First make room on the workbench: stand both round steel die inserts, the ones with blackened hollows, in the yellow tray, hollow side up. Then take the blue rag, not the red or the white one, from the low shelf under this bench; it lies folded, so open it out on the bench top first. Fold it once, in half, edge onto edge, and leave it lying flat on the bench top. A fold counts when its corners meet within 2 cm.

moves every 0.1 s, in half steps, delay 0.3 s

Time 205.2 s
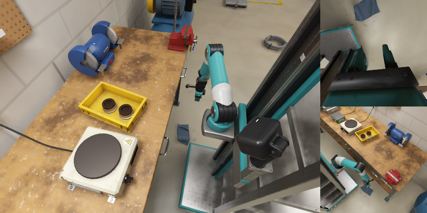C552 R572772484500600500522500598044e573646465

R500544500e500544500
R500546500e500546500
R500552500e500552503
R500554500e500554503
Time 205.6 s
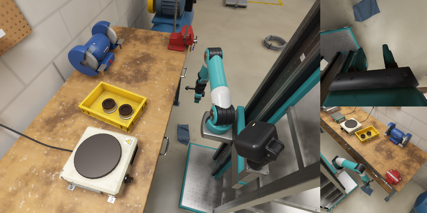C552 R572779484500600500522500598044e573654465

R500550500e500548503
R500538500e500538500
R501538498e500538500
R501538498e501538498
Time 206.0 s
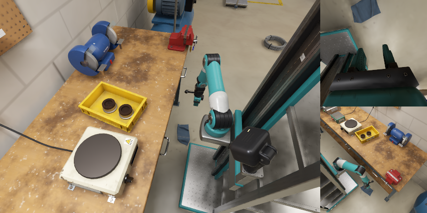C552 R572790484500600500522500598044e573665466

R500540500e500540500
R500538500e500540500
R500538500e500540500
R500540500e500542500
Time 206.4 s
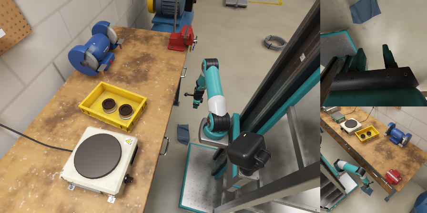C552 R572798484500600500522500598044e573673466

R500544500e500544500
R500544500e500544500
R500542500e500542500
R500540500e500540500
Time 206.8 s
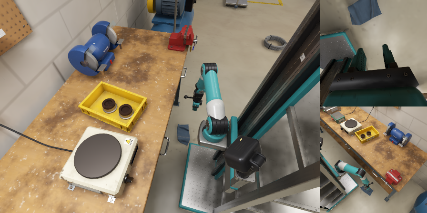C552 R572807484500600500522500598044e573682466

R500540500e500540500
R500540500e500542500
R500542500e500542500
R500540500e500540500
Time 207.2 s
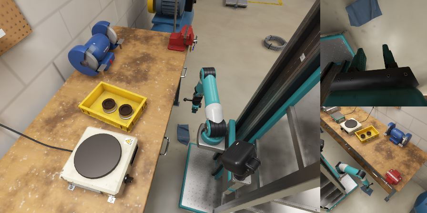C552 R572816484500600500522500598044e573691466

R500540500e500540500
R500538500e500538500
R500536500e500536500
R500536500e500536500
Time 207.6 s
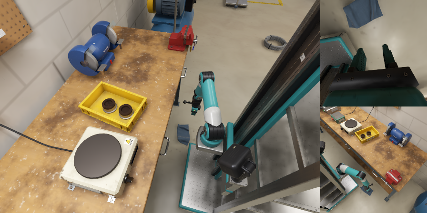C552 R572825484500600500522500598044e573700466

R500538500e500538500
R498540499e500540500
R500538500e500538500
R500538500e500538500
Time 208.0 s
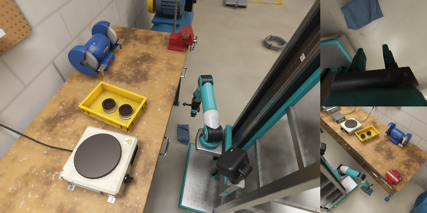C552 R572833484500600500522500598044e573708466

R500536500e500538500
R500536500e500538500
R500536500e501536498
R500542500e500542500
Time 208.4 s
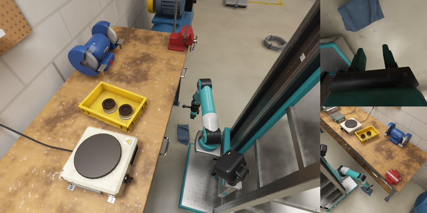C552 R572841484500600500522500598044e573716466

R500540500e500540500
R500540500e500540500
R500538500e500540500
R500540500e500540500
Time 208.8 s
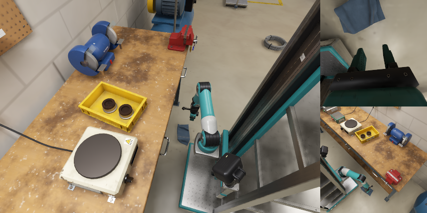C552 R572849484500600500522500598044e573724466

R500538500e500538500
R500540500e500540500
R500538500e500538500
R500540500e500540500
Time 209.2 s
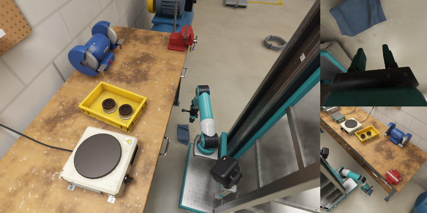C552 R572857484500600500522500598044e573733466

R500534500e501534498
R500528500e501530496
R500522500e501522496
R500516500e501518498
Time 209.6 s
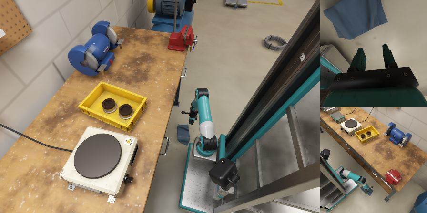C552 R572866484500600500522500598044e573741466

R500508500
hold
hold
R500502500
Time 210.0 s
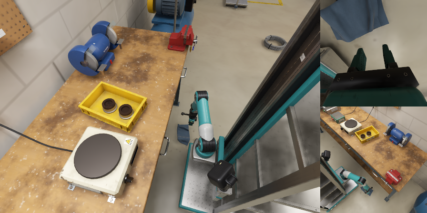C552 R572870484500600500522500598044e573744465

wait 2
R486520502
R469542505500498500500
R455560507500496500500
R448568509500496500500
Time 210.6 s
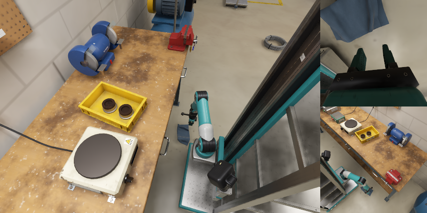C552 R571871484500600500522500598044e572745466

R446572510500496500500
R447572508500496500500
R454562508500496500500
R465544507
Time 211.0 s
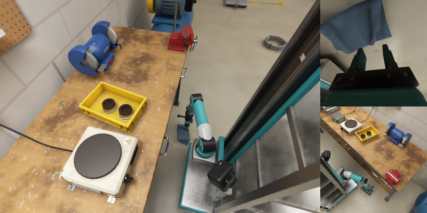C552 R561885486500600500519500598044e563759468

R480524503502498501500
R494508501
hold
hold
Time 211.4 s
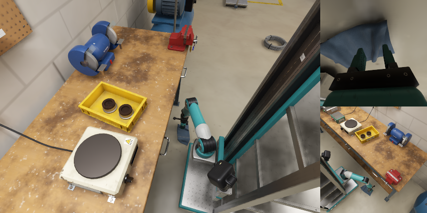C552 R553895487500600500517500599044e557769468

R500526503
R501552506
R502556504
R500542503
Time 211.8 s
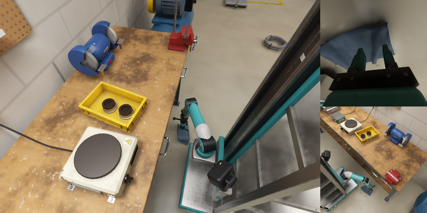C552 R553897488500600500517500599044e558771468

R500524500
hold
R500508500500500500490
R500506500500500500490
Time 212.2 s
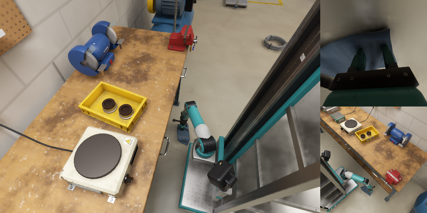C552 R553905488500600500517500599044e558780468

R501506498500500500490
R500506497500500500491
hold
R500506497500500500503
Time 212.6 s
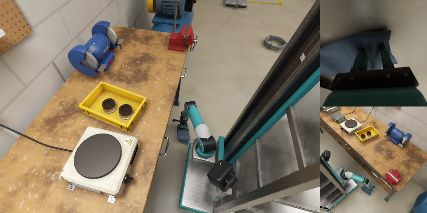C552 R553905488500600500517500599034e558780468

R500506497500500500490
R500506497500500500490
R500506497500500500490
R501508498498500499494
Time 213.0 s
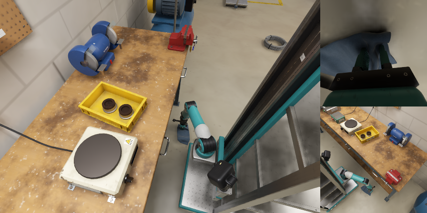C552 R553905488500600500517500599028e558780468

hold
R501506498500500500493
R500508497500500500493
R501508496500500500494
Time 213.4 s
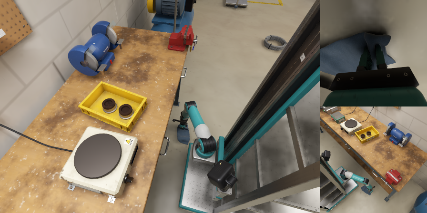C552 R553905488500600500517500599015e558780468

R501508496500500500494
R501508498500500500495
R501508498500500500495
R502508497500500500495
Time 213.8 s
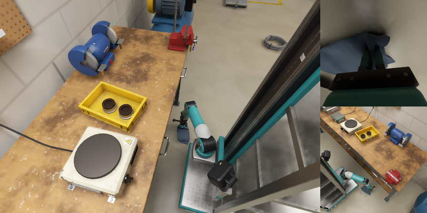C552 R553905488500600500517500599010e558780468

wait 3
R502490494
R502470491
R502454491
R502446494
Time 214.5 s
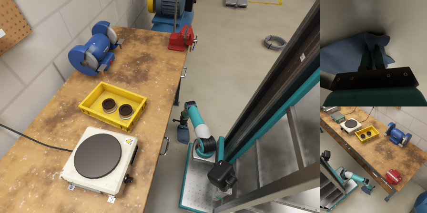C552 R553904488500600501517499599009e558779468

R502450494
R502458494
R501476496
hold
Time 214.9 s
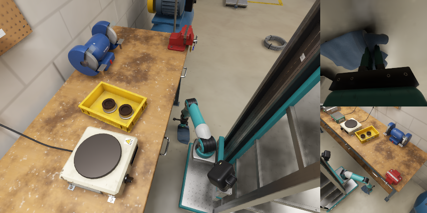C552 R554894486500600501517499599009e558768468

hold
hold
hold
hold
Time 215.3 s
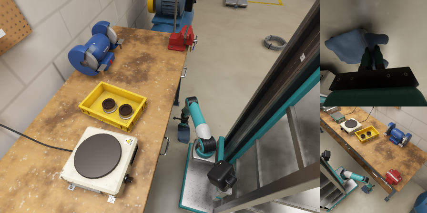C552 R554891486500600501517500599009e558765468

hold
hold
hold
R502472494500502500500
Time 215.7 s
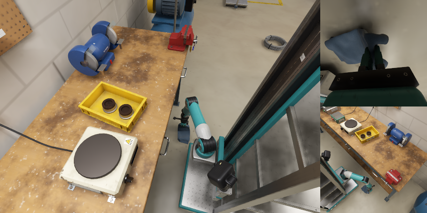C552 R554891486500600500517500599009e558765468

R504442488
R505418486
R506412485498502499500
R507406483
R506406482
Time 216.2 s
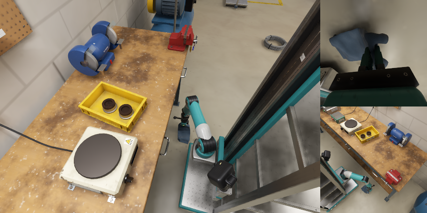C552 R554884484500600501518499598009e559755466

R506404482500502500500
R506406485
R508402486
R508402486497502500500
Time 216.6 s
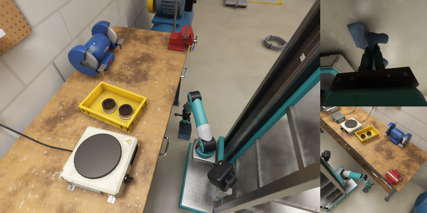C552 R556864481500600501518499598009e560736460

R508400486
R508398486500502500500
R510396487500502500500
R510396487
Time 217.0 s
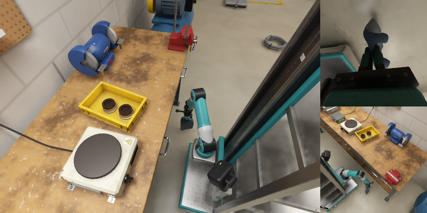C552 R557843478500600500520500598009e564718449

R508398489498502499500
R510396490
R510394490500502500500
R508398489
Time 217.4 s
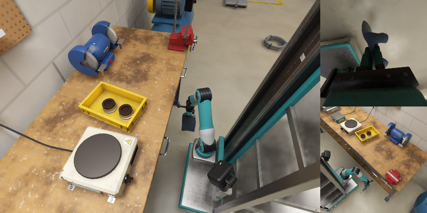C552 R559821475500600500520500598009e568703433

R507414490500502500500
R506430492
R504460495
R501488498
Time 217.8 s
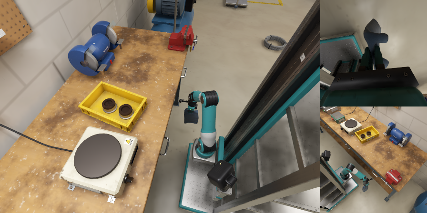C552 R561799473500600501521499598009e572694417

hold
hold
hold
R500496500
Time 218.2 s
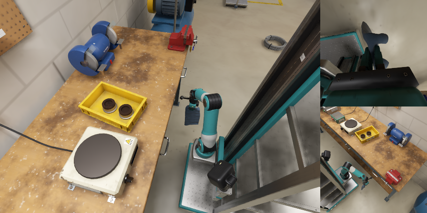C552 R562792472500600500522500598009e573692413

R500488500e500490500
R500478500e500480500
R500470500500502500500e500470503
R500464500e500464503
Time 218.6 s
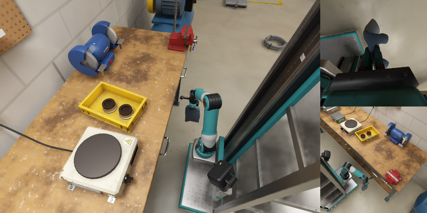C552 R562792472500600500522500598009e573691413

R500458500e500458500
R500452500e501456496
R500446500e502454494
R500450500e501456496
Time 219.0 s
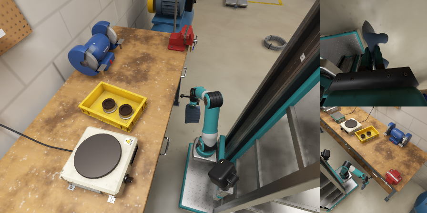C552 R562785472500600500523500597009e573684413

R500456500e500460500
R500462500e500460503
R500458500e500458503
R500458500e500458500
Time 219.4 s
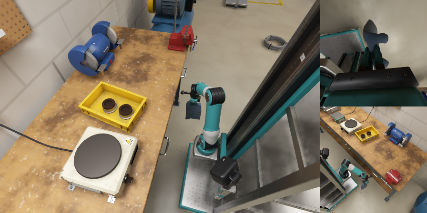C552 R562774472500600500523500597009e573675412

R500458500e500458500
R500458500e500458500
R500458500e500458500
R500460500e500458500
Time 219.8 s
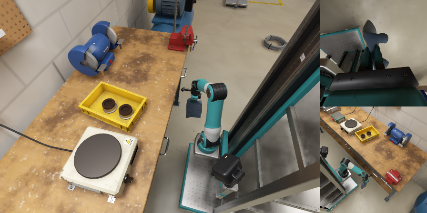C552 R562765472500600500523500597009e573666412

R500456500e500458500
R500458500e500458500
R500460500e499458502
R500460500e499458502
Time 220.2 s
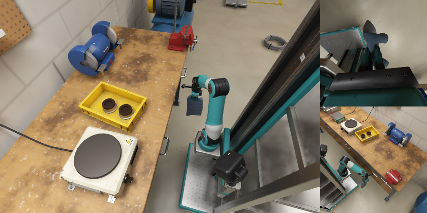C552 R562757472500600500523500597009e573657412

R500458500e500458500
R500456500e500458500
R500456500e500456500
R500456500e500456500
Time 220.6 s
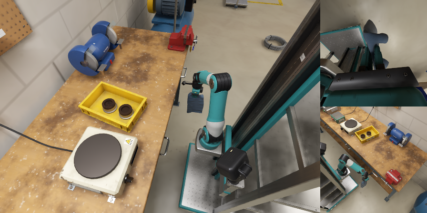C552 R562748472500600500523500597009e573648412

R500458500e500458500
R501458498e500458500
R501456498e500456500
R500456500e500456500
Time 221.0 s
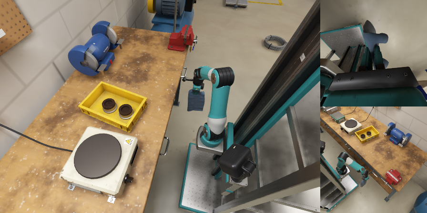C552 R562739472500600500523500597009e573639412

R500458500e500458500
R500458500e500458500
R500460500e500458503
R500466500e500460507
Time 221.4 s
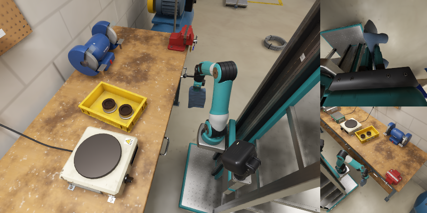C552 R562730472500600500523500597009e573630412

R500474500e500466507
R500482500e499478504
hold
hold
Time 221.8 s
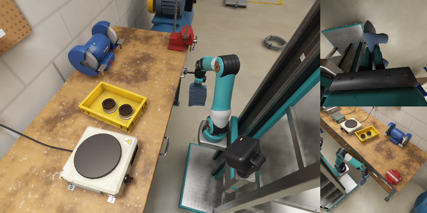C552 R562722472500600500523500597009e573621413

hold
hold
hold
hold
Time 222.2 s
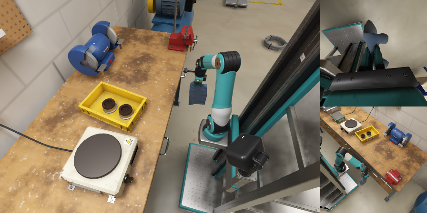C552 R562721472500600500523500597009e573620413

R500496500
R500490500e500490500
R500480500e500480500
R500472500e499470502
R500464500e499464502
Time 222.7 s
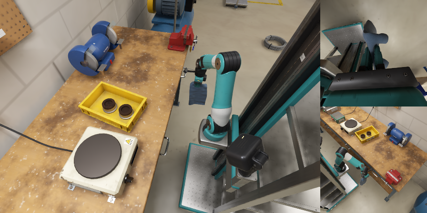C552 R562720472500600500523500597009e573620413

R500456500e500458500
R500450500e501456496
R500448500e502456494
R500452500e501456496
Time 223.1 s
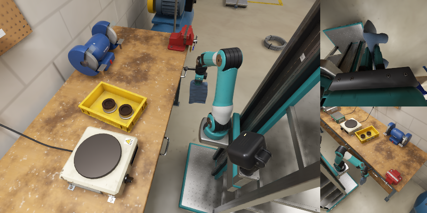C552 R562713472500600500523500597009e573612413

R500454500e501456498
R501456498e500456500
R501456498e500456500
R500456500e500456500
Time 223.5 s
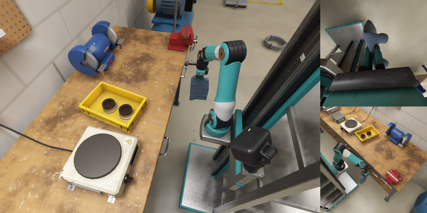C552 R562703472500600500523500597009e573603412

R500458500e499458502
R500456500e500458500
R500458500e500458500
R500460500e499458502
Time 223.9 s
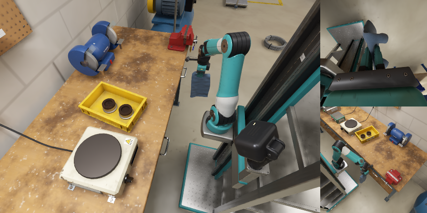C552 R562693472500600500523500597009e573594412

R500456500e500456500
R500458500e500458500
R500458500e500458500
R500458500e500458500
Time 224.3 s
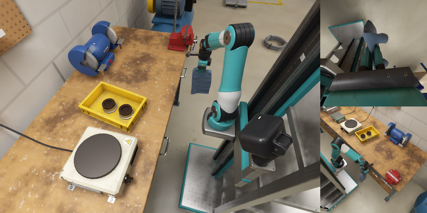C552 R562685472500600500523500597009e573585412

R500458500e500458500
R500458500e500458500
R500458500e500458500
R500458500e500458500
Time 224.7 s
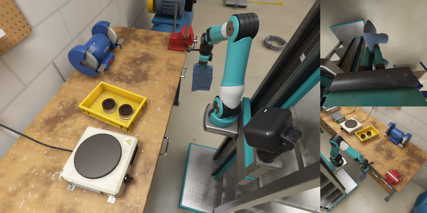C552 R562676472500600500523500597009e573576412

R500458500e500458500
R500460500e500458500
R500458500e500458500
R501458498e500458500
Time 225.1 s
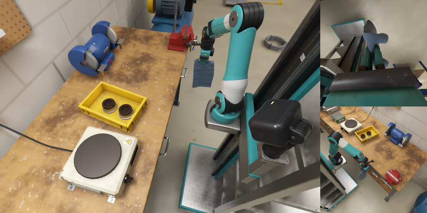C552 R562667472500600500523500597009e573567412

R501458498e500458500
R500458500e500458500
R500458500e499458502
R500464500e499458504
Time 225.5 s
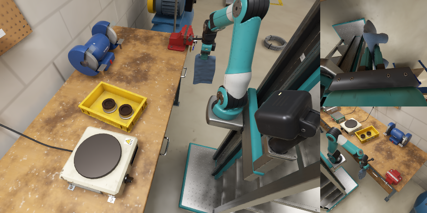C552 R562658472500600500523500597009e573558412

R500474500e498464509
R500482500e499476504
R498490499e500490500
R498496499
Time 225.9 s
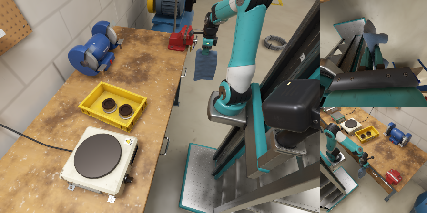C552 R562650472500600500523500597009e573550413

hold
hold
hold
hold
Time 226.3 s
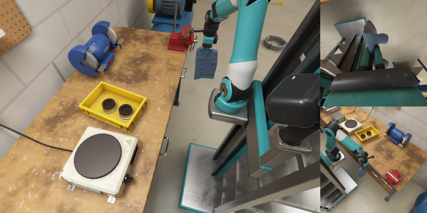C552 R562648472500600500523500597009e573548413

hold
hold
hold
hold
hold
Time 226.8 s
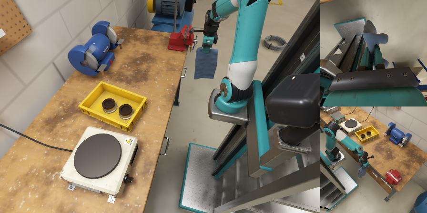C552 R562648472500600500523500597009e573548413

R494470505
R484440511
R474414518
R464410525
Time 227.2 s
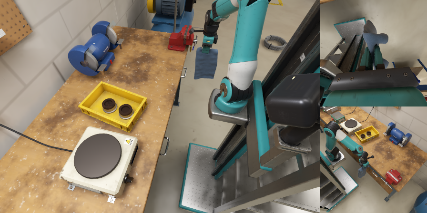C552 R561646472500600500523500597009e573548412

R448420536
R429436549
R416464560
R414488563
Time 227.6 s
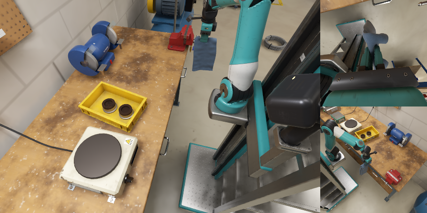C552 R554628477500600501523499597009e572547408

R410498565
R411500563
R410502565
R409504562
